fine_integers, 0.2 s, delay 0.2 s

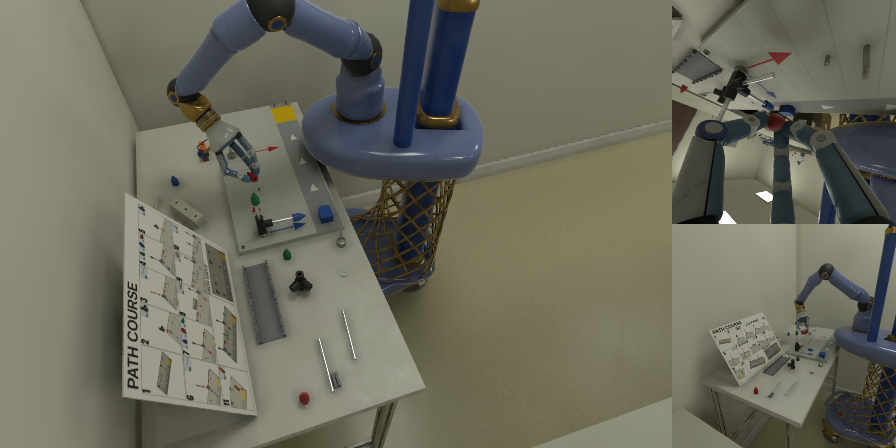R 330 269 123, -64 34 -68, -56 -82 12, 9, tips 0 -28 146, 2 2 147, -5 -1 147. Base. Camera 69 1065 868, 4 -64 -77, -100 -5 -1
33019,26852,12258,-26231,8823,11852,854,0,-2814,14589,236,224,14658,-536,-80,14665,0,0,0

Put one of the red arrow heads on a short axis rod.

33361,27168,10357,-21858,16604,12620,1421,0,-1802,14256,-1176,-708,13597,1166,-695,13587,2,0,0
